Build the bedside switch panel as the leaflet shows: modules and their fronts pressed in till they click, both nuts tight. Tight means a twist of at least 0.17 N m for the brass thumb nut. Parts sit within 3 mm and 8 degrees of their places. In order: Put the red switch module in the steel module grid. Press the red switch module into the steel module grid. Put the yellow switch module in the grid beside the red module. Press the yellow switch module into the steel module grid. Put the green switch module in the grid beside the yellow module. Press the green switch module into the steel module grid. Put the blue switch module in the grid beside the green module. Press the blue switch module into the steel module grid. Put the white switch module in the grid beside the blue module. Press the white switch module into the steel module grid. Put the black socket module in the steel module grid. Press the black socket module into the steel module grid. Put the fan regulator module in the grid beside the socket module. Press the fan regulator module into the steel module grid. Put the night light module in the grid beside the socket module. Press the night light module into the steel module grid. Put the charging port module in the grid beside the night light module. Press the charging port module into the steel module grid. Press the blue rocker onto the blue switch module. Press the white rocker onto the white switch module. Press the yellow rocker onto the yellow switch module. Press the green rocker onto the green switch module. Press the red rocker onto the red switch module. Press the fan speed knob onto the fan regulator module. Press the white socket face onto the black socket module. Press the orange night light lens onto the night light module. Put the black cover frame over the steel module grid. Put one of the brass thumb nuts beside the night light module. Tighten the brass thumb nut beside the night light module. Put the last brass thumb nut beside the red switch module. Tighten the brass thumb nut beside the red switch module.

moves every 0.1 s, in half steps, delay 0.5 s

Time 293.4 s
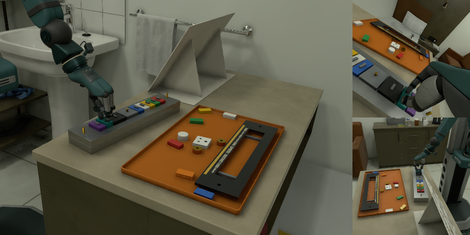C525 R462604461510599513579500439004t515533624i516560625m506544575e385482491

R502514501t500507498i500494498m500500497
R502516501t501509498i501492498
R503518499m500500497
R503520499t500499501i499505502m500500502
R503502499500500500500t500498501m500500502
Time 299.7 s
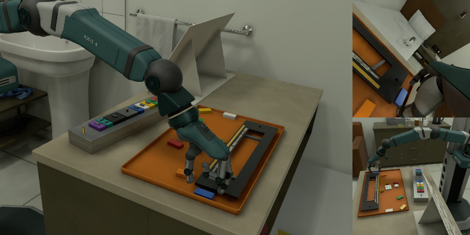C525 R526612401497600494589500455036t515512624i515582625m506544574e427541460

R499508502
hold
R500504500
R498502499
R498504499
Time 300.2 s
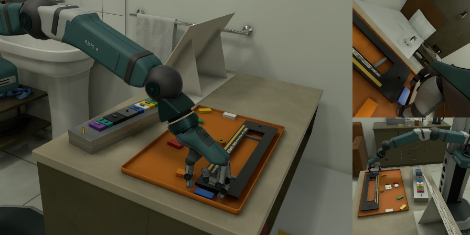C525 R526614401497600494589500455036t515512624i515582625m506544574e427543460

R500504500
R500504500
R500504500
hold
R500504500
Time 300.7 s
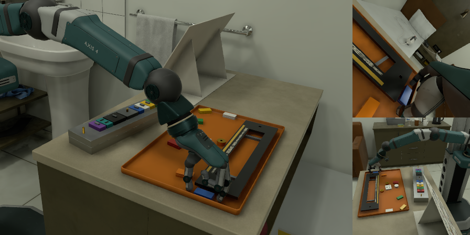C525 R526616401497600494589500455036t515512624i515582625m506544574e427543460

R500500500
hold
hold
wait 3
Rt500504500i500495500
hold
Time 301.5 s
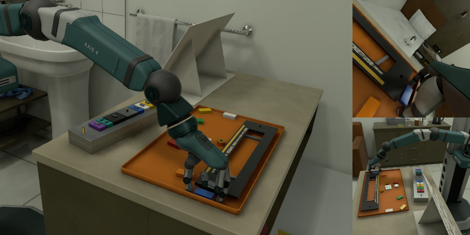C525 R526617401497600494589500455036t515512624i515581625m506544574e427544460

Rt500504500i500495500
Rt500504500i500495500
Rt500504500i500495500
Rt500504500i500495500
Rt500504500i500495500
Rt500504500i500495500
Ri501495499
Rt501513498i502486497m500500497
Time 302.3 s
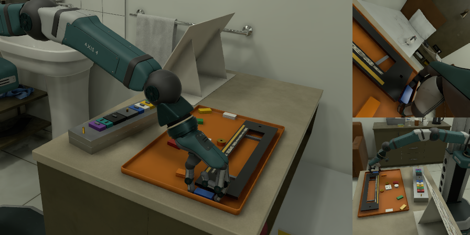C525 R526617401497600494589500455029t515517624i515576625m506544574e427544460

Rt502521495i503478494
Rt502523494i503478494m500500497
Rt502524493i503476493m500500497
R500498500m500500497
R500496500m500500497
R500490500t502523494m500500497
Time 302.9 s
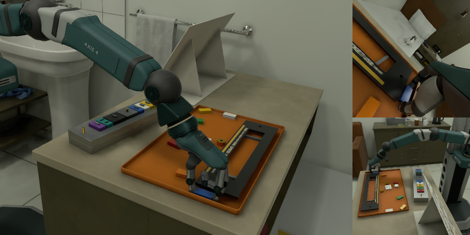C525 R526617401497600494589500455022t515520624i515571625m506544573e427544460

R500482500
R500476500m500500497
R497472501
R497466501m500500497
R495458502
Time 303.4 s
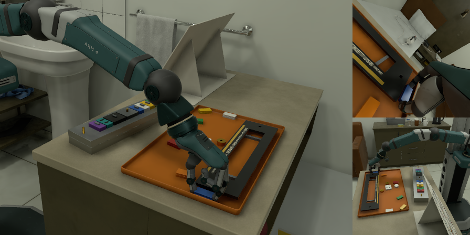C525 R526616401497600494589500455021t515521624i516571625m507544568e427544460

R486458507
R474464515
R464474524
R458484528
R455490529
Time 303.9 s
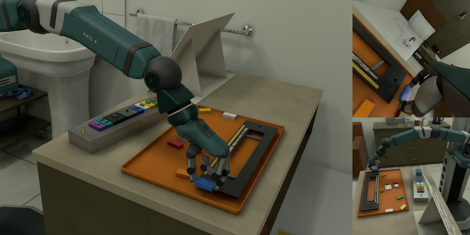C525 R526609401497600494589500455021t515521624i516571625m507544564e426540460

R454492526
R457492525
R460492522
R465492522
R468494519
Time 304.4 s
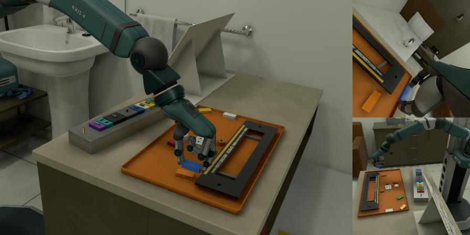C525 R517602406497600493589500455021t515521624i516571625m507544563e421523464

R473496517
R479496513
R485496511
R491498507
R496498505
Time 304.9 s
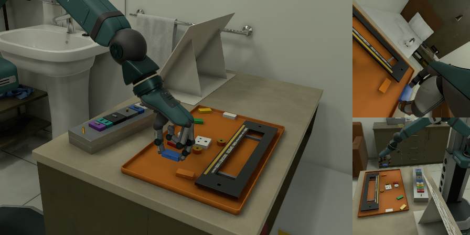C525 R507600412497600493589500455021t515521624i516571625m507544563e414510468

hold
R500500500
hold
hold
B504500501
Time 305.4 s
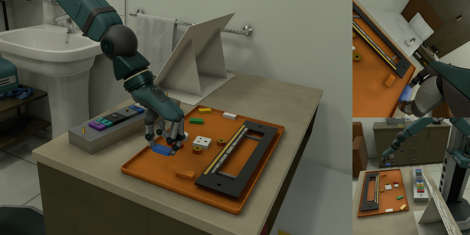C525 R502599415497600493589500455021t515521624i516571625m507544563e411505470

B516500504
B532500509
B545501513
B553501516
B554501515
B549501513
B538500510
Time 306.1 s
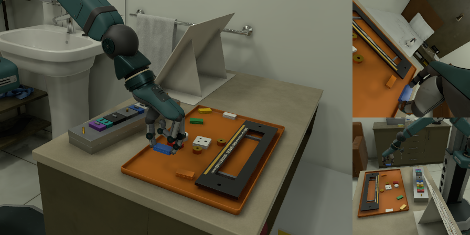C525 R503599418497600494589500455021t515521624i516571625m507544563e412505473

R497500497500500500500 B523500505
B511500502
B514500499
B528500496
B544500493
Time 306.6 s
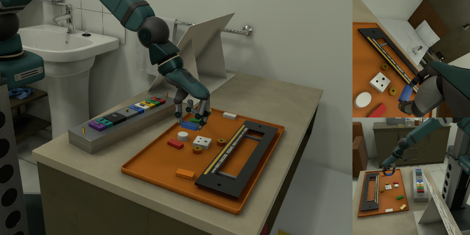C525 R520599450497600493592500460021t515521624i516571625m507544563e425505499

B553500492
B555500491
B551500491
B542500492
B529500494
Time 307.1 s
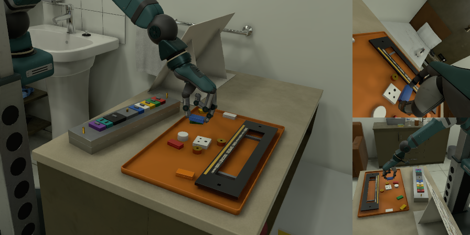C525 R525599460497600494592500460021t515521624i516571625m507544563e430505509

B513500497
hold
hold
hold
hold
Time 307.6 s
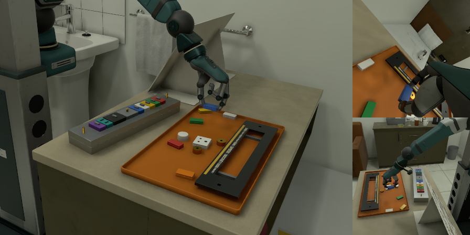C525 R534599479497600493591500458021t515521624i516571625m507544563e442505531

hold
hold
R497500501
R493500501
R487498499500502500500
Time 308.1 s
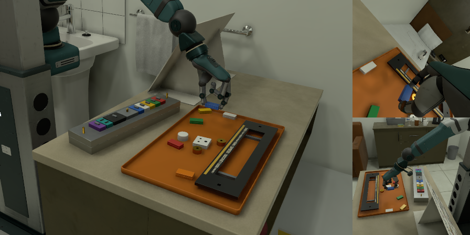C525 R536599481497600493590500457021t515521624i516571625m507544563e443505534

R482500501
R476500501500504500500
R469502502
R464502502502504501500
R460500502502506501500
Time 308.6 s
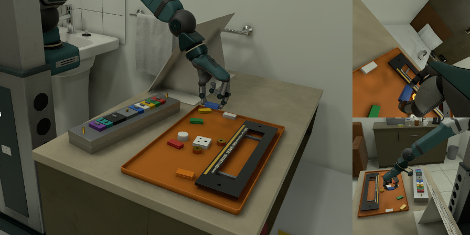C525 R536599482497600493590500457021t515521624i516571625m507544563e443504534

R456500501500506500500
R452500499500506500500
R448502500502506501500
R445502503502508501500
R443500502500508500500
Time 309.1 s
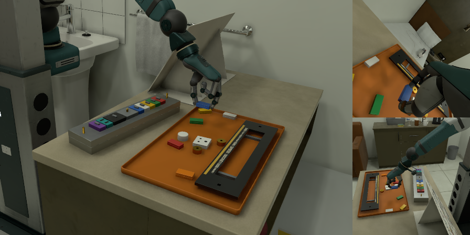C525 R529599482497600494589500455021t515521624i516571625m507544563e439500535

R441500501500508500500
R441500501502508501500
R441500501502508501500
R441500501500506500500
R442502504499506502500
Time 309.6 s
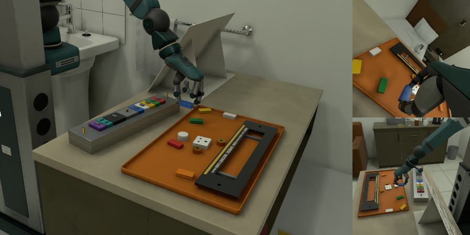C525 R516600482497600495586500449021t515521624i516571625m507544563e432494537

R445504503501506503500
R449504502499506502500
R455506503t503524494m500501500
R457508504499504502500
R463508506
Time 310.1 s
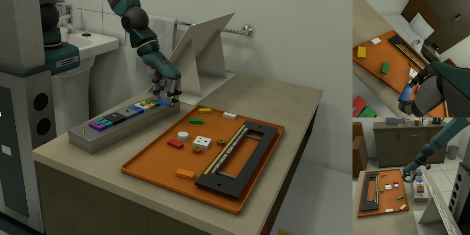C525 R500600483497600496583500444021t515521624i516571625m507544563e423488539

R468508508499502502500
R475508509
R480506507
R487504505
R492502503
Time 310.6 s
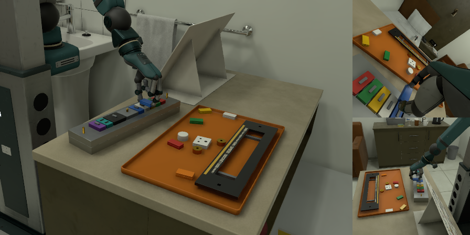C525 R487601484496600495580500440022t516521624i516571625m507545563e417485541

R496502500
hold
hold
hold
hold
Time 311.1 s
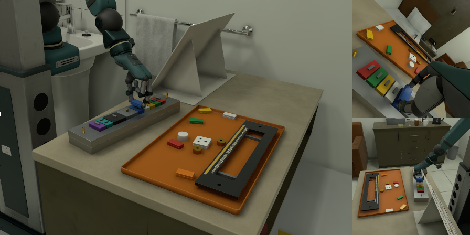C525 R481603486496600495579500439022t516521624i516571625m507545563e415484542

R500500500500498500500
R500502500497496501500
hold
R500502500
R500502500
R500504500
R500504500
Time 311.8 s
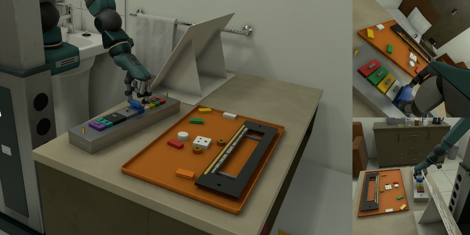C525 R481603486495600495580501440022t516521624i516571625m507545563e415484542

R500504500
R500504500
hold
R498502499
R498502499
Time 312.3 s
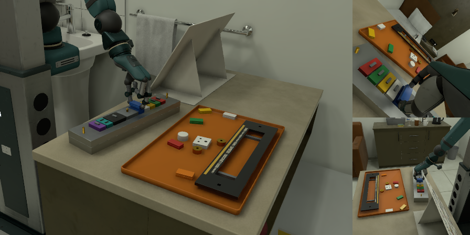C525 R481604486495600494580500441022t516521624i516571625m507545563e415484542

R500502500
R500502500
R500502500
R500504500t501524493
hold
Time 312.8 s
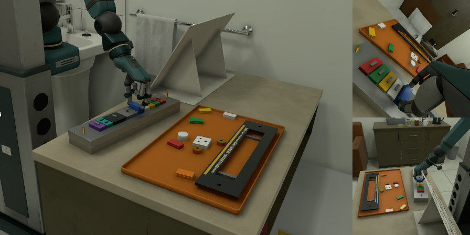C525 R480605486495600494580500441022t516521624i516571625m507545563e416484542

R500500500
hold
hold
hold
hold
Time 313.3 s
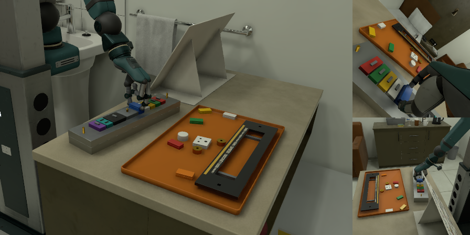C525 R480605486495600494580500441022t516521624i515571625m507545563e416484541

hold
Rt500519495i502481495
Rt500507499i501493499
Rt500499500i500501500
Rt500497500i500503500
Rt500496500i500505500
Rt500492500i500509500m500499505
Rt499494500i500507500m500498507
Ri500503500m500498507
Rt499500500m500500506
R500496500
R498490499m500501503
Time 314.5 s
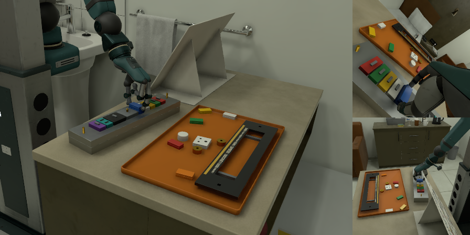C525 R480605486495600494580500441028t516517624i515576625m507545563e416484541

R500478500
R504468500
R519468497
R536474496503500499500
R553482494503500497500
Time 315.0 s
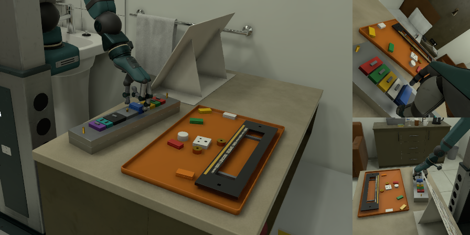C525 R480605486495600494580500441034t515513624i515581625m507544573e416484542

R561488494503500497500
R563494494506500496500
R562498496
R557496498503500497500
R550492500503500497500
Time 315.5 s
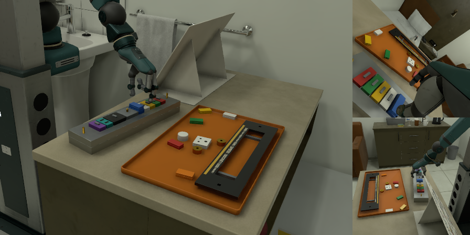C525 R486597485496600495581501441034t515513624i515581625m507544574e414483544

R545492497502500496500
R540496498502500496500
R529498497
R518500499
R508500501
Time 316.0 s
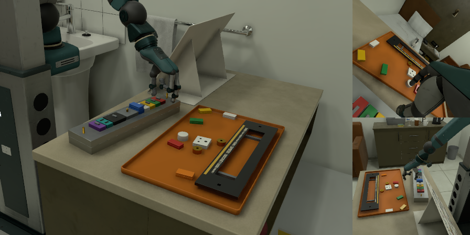C525 R501596484498600499581501441034t515513624i515581625m507544574e422487541

hold
hold
hold
B497500500
B487500500
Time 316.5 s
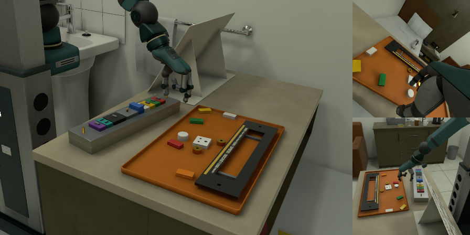C525 R509595483500600500581500441034t515513624i515581625m507544574e426490539

B473500500
B459500500
B448500500
B442500500
B441500500
B444500500
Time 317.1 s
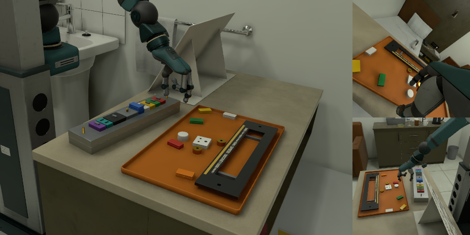C525 R509595482500600500581500441034t515513624i515581625m507544574e425490537

B452500500
B463500500
B478500500
hold
hold
